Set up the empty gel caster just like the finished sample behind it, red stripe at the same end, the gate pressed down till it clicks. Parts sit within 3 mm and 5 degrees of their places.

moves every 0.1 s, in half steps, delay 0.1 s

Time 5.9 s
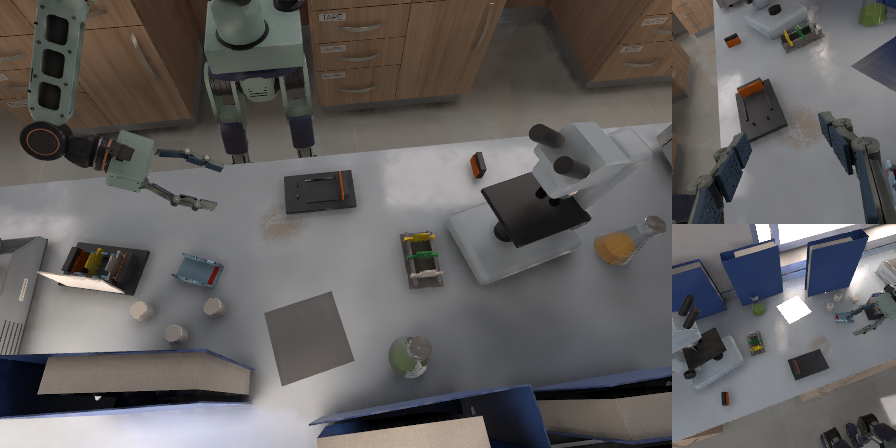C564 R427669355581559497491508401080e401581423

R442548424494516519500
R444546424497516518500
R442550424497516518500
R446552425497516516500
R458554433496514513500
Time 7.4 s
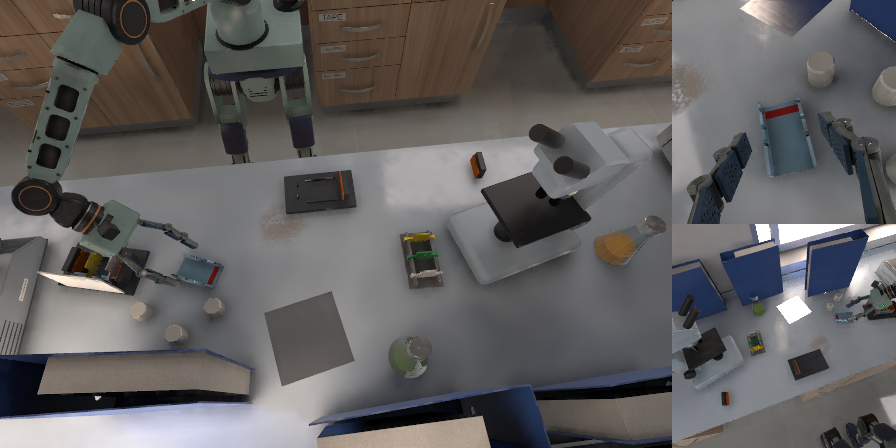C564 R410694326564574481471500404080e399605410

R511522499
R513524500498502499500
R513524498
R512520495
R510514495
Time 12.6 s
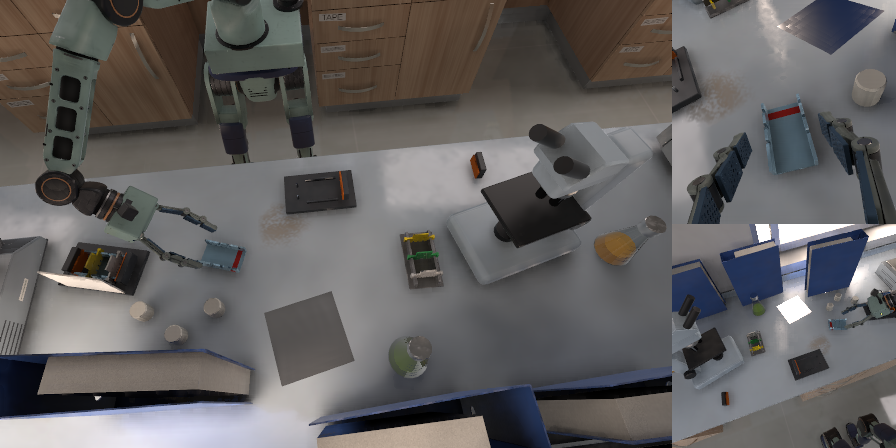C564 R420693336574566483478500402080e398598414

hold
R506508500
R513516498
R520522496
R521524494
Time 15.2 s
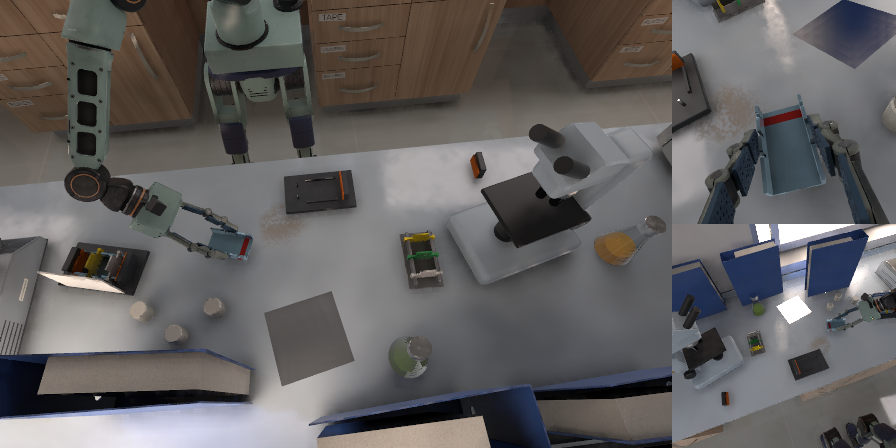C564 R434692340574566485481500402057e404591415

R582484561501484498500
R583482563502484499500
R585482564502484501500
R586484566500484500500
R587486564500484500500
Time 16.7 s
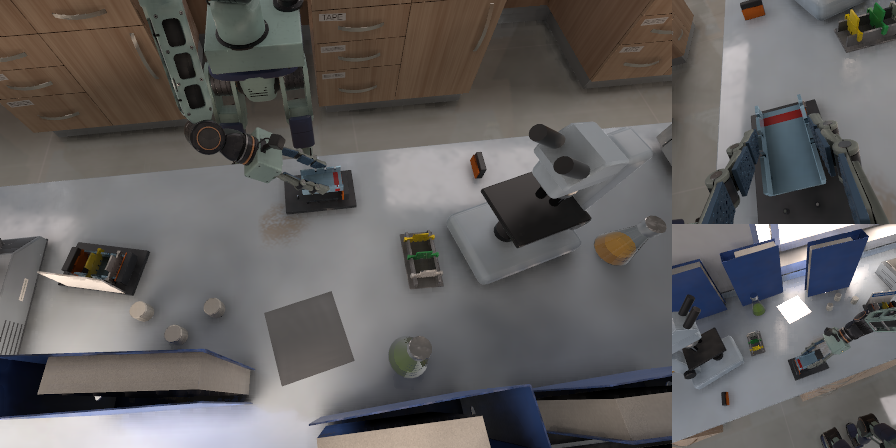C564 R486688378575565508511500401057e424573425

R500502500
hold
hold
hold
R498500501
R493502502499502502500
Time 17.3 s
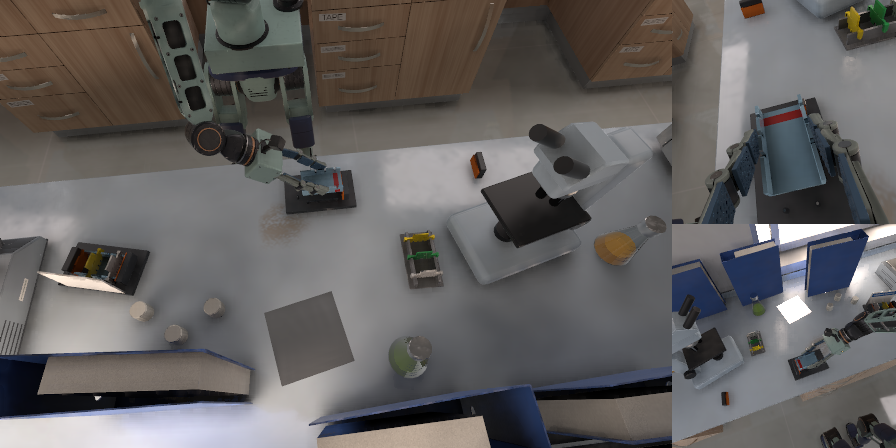C564 R485689378575565508511500401057e424573424

R491504501
hold
R499504498
R501506498
R500508500
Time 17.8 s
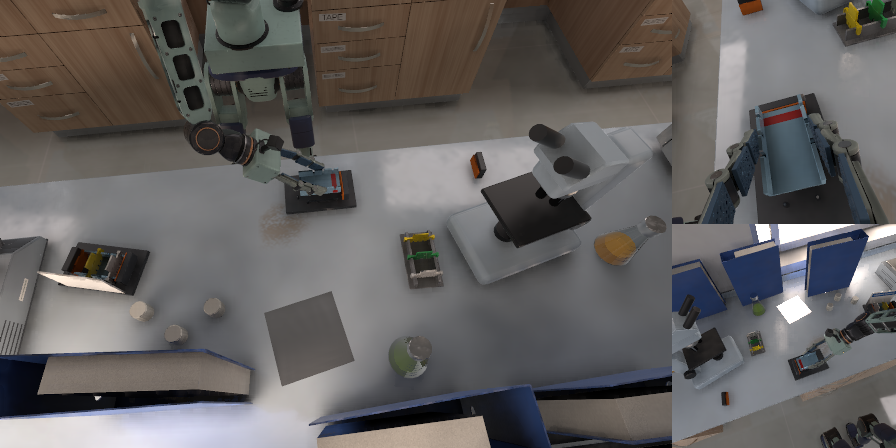C564 R484690378575566507510500400057e423573424

R500508500
R500508500
R500508500
R500508500
R499510502
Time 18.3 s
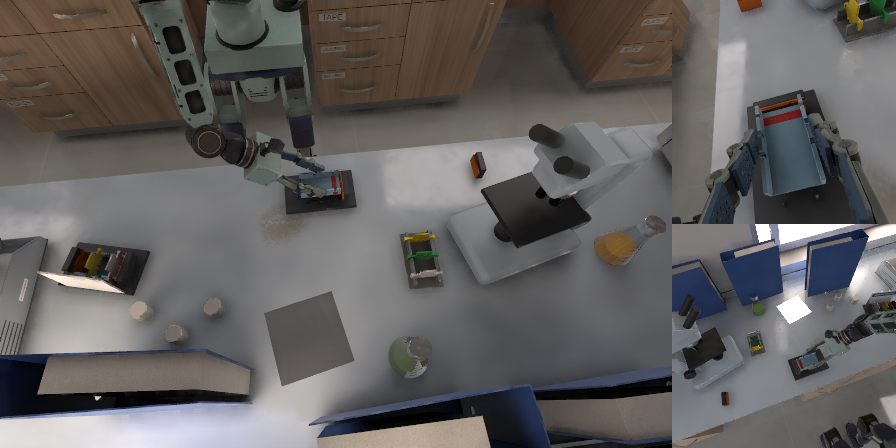C564 R484693378575566507510500400057e423575423

R500510500
R500510500
R500508500
R502508499
R502508499
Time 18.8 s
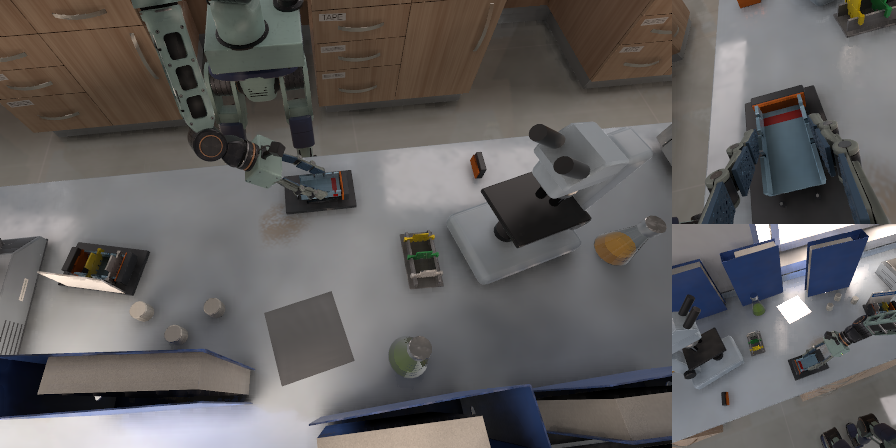C564 R484695379575566507510500400057e423576422

R502508501
R501508502
R499510502
R500508500
hold
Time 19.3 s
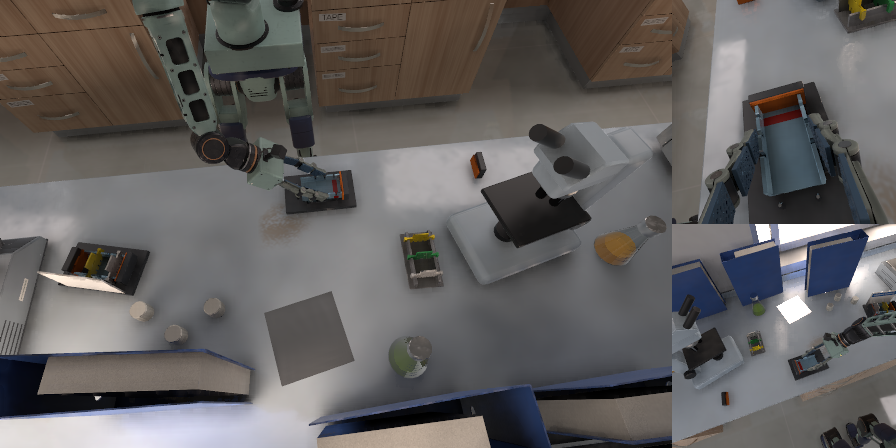C564 R485698379575566507510500400057e422578420

hold
hold
R502502501
R502504501
hold
hold
R500500500500500500500
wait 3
R500500500500500500523
hold
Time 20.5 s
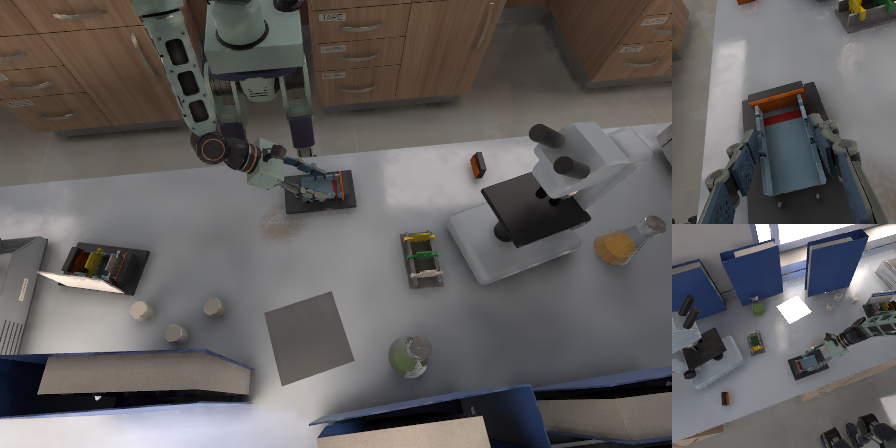C564 R485698379575566507510500400058e422578420

hold
hold
hold
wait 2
R496494499
R490488499
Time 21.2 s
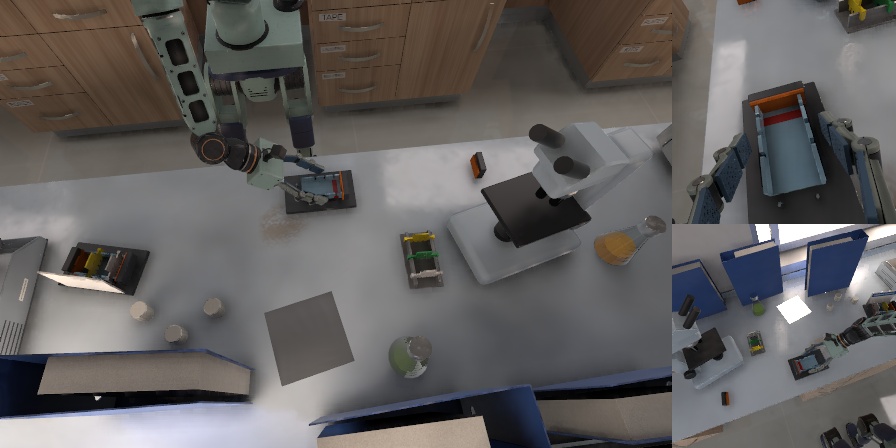C564 R485698379575566507510500400080e422577420

R482478499
R493470502
R533466508
R573470514
R596480513
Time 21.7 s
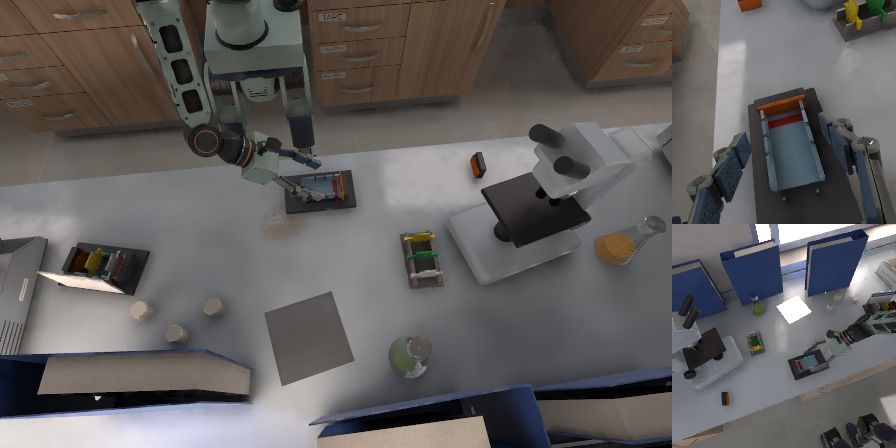C564 R485691379575566507510500400080e423573424

R604490515
R605492519500502500500
R606492522
R605494519
R605496518
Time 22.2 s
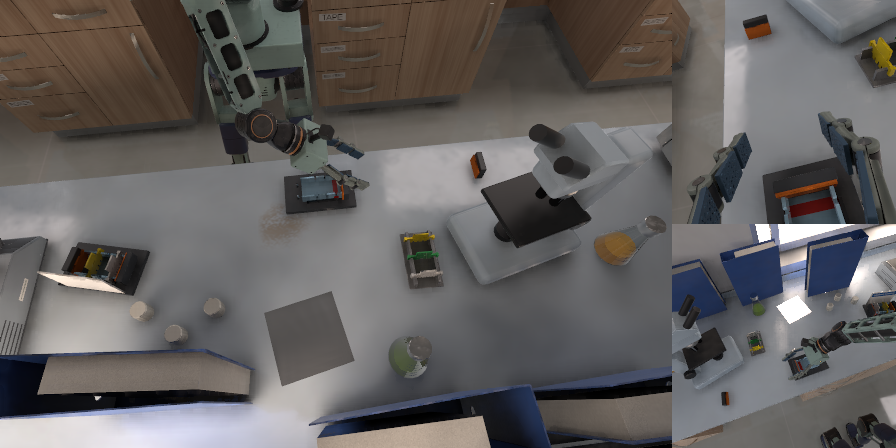C564 R513688384575566507509500400080e435572425

R607496520
R604496521500502500500
R603494519
R604490517
R605492519
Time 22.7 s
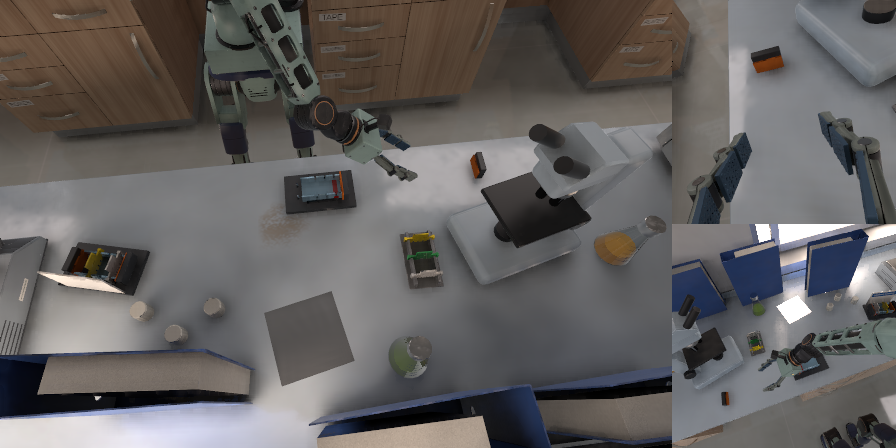C564 R545686389575566507509501400080e452575425

R603496519
R605500518
R604506517
R590512513498502499500
R573516508
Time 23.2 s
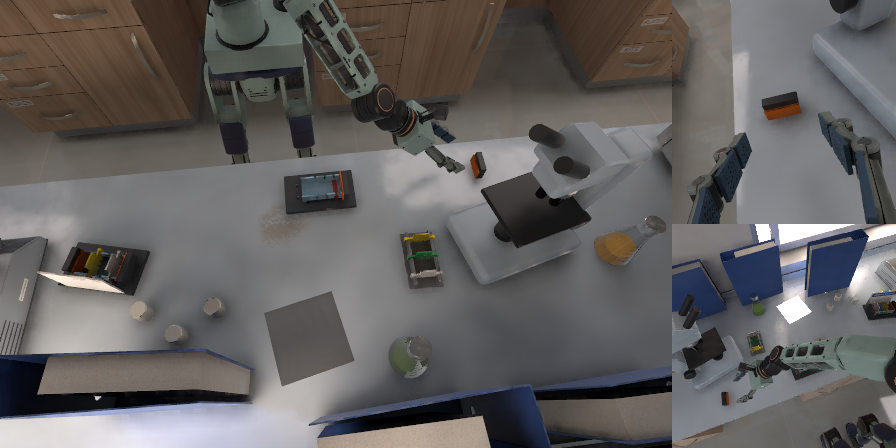C564 R573687394575566507509501400080e469582426

R547520504
R527518502501502498500
R513512500
R506506500
R502502501
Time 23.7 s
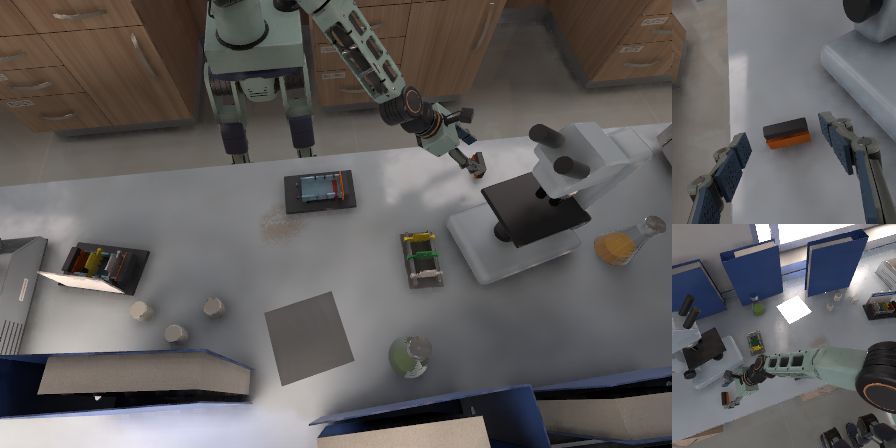C564 R582691395575566506508501400080e474587426

hold
hold
hold
R506506502
R511512503500502500500
R516520503500504500500
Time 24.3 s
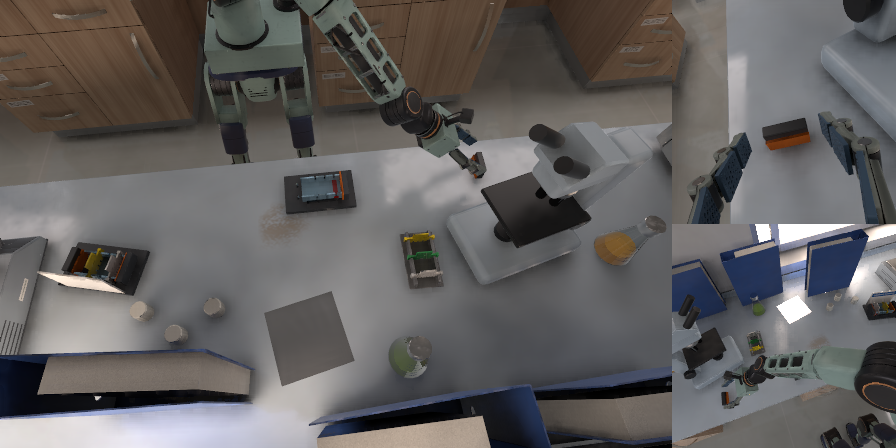C564 R583691395575566506508500400080e474588425

R518524503498504499500
R518524503
R516520501500502500500
R513514500
R509510499
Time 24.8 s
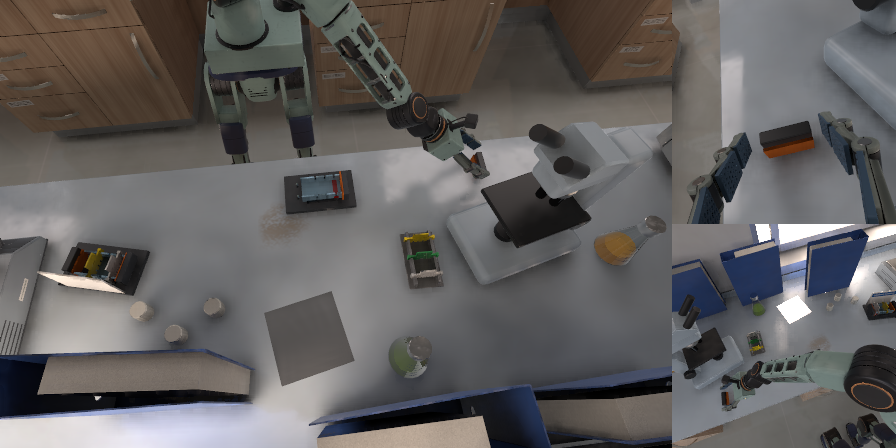C564 R588697396575566504505500400080e477593424

R504504499
R502502501
hold
hold
R500500500500500500460
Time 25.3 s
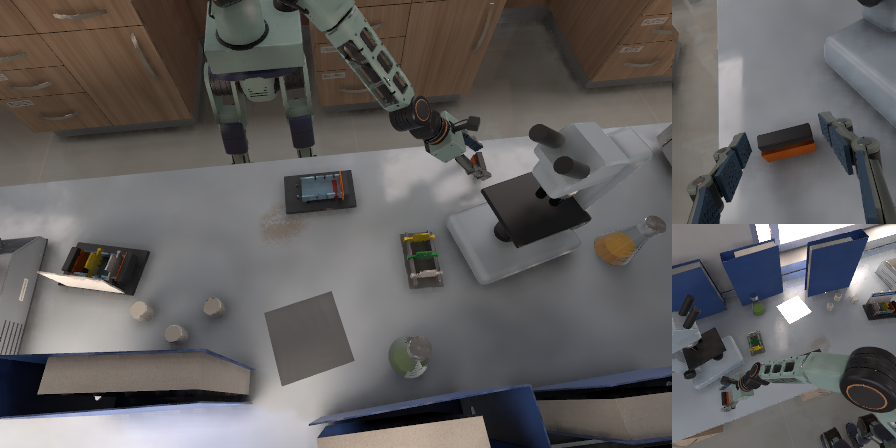C564 R589698396575566504505500400080e478594423

R500498500500500500460
R500498500500500500460
R500500500500500500460
R500502500500500500490
R500502500500500500490
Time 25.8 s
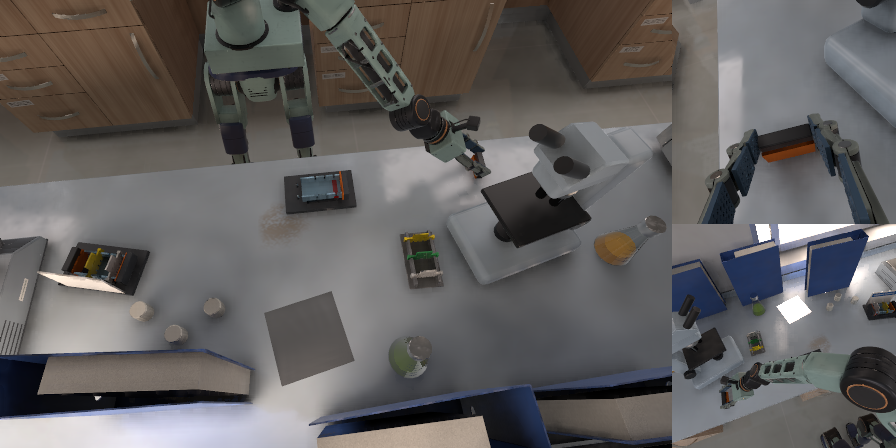C564 R589698396575566504505500400057e478594424

R500500500500500500490
R500494500
R498484499500502500500
R489470497500508500500
R476464495500516500500
R470472495500518500500
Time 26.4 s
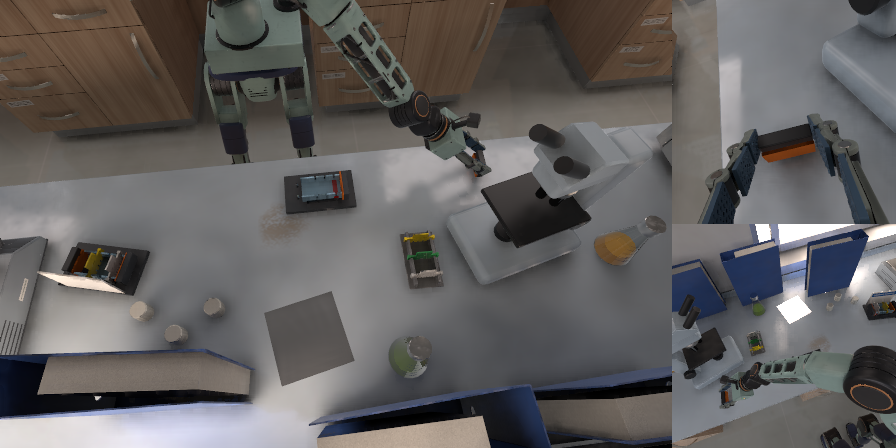C564 R587694396576565500500500400057e474589425

R473484494500516500500e457484485
R474494496500514500500e459492483
R470498501502514501500e493474517
R469496499502518501500e529452557
R468492494500524500500
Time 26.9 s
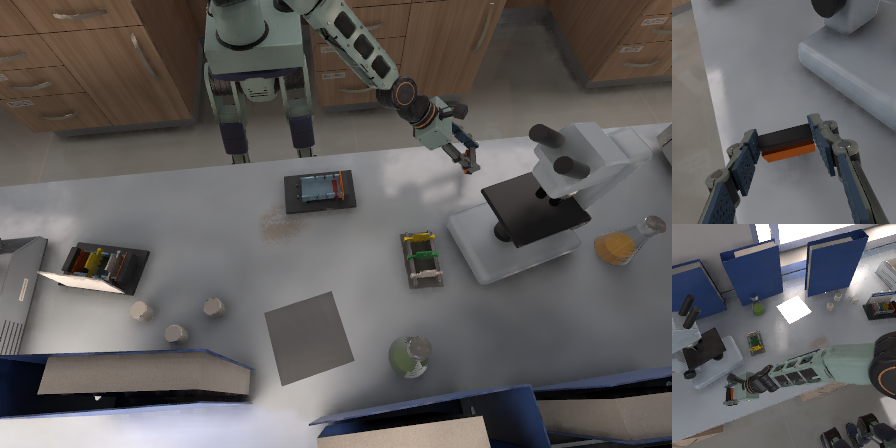C564 R580691395575566490487501401057e468584424

R463492491498528501500
R454494486498534501500
R452494487500538500500
R452494487500538500500e542474588
R452496487499538502500e547482594
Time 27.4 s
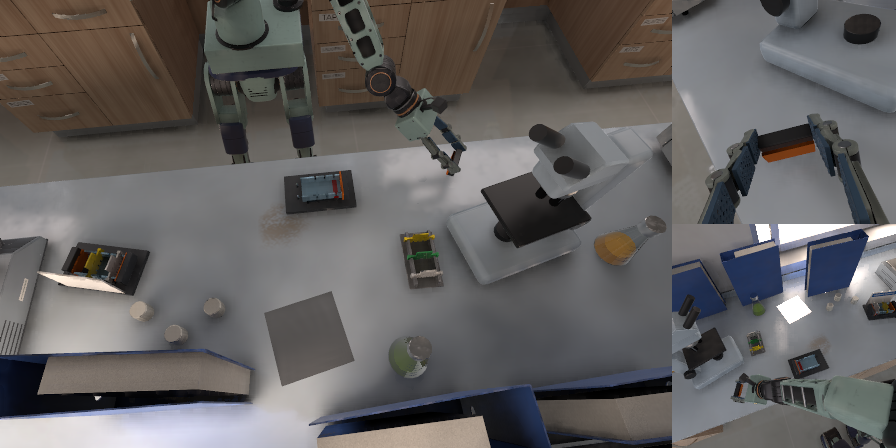C564 R569689393570565470460500408057e478572445

R453494490499538502500e548488596
R457494491500536500500e549498599
R456496493500538500500e559514614
R456498495499538502500e564528626
R458494493498540501500e559538622
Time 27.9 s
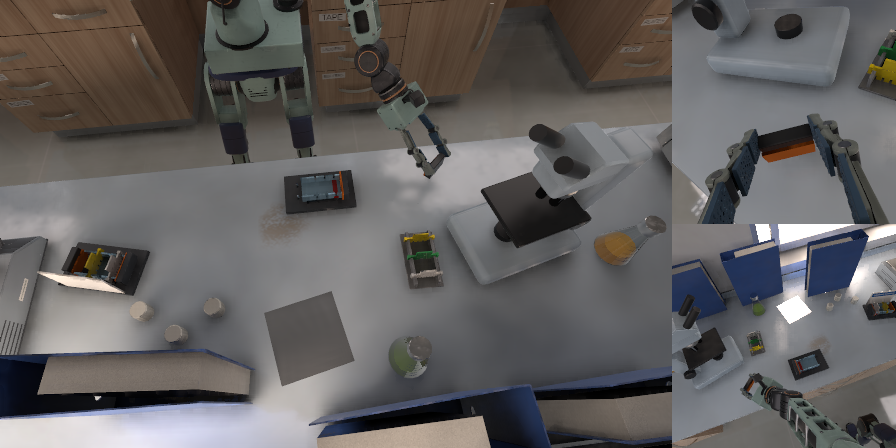C564 R556688390554566448430501429057e494572476

R457494491498540499500e548542609
R457496489500540500500e539544591
R457498489500540500500e531542576
R457498491498540501500
R458498493498538501500
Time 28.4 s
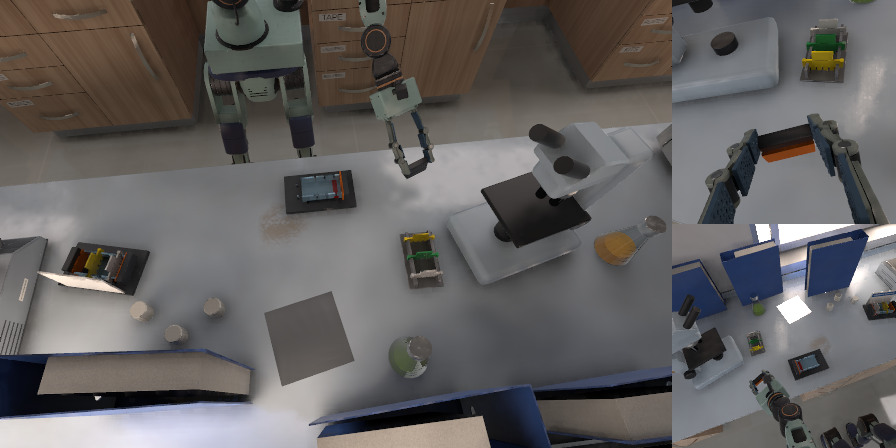C564 R544686387532566432409501458057e503581498

R458498493500538500500
R458500493500538500500
R458498493499538502500
R456496493499538502500e502504499
R458496493500538500500e498494485
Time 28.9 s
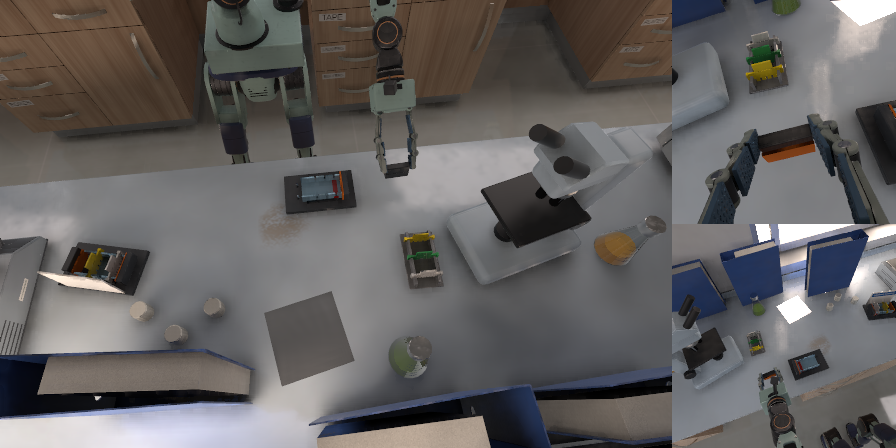C564 R533685385506565425400500493057e505585503

R458496493500536500500e499492477
R460496494500536500500e497488468
R458498493500538500500e496486457
R454498492500538500500e496488451
R456496495500538500500e492486450
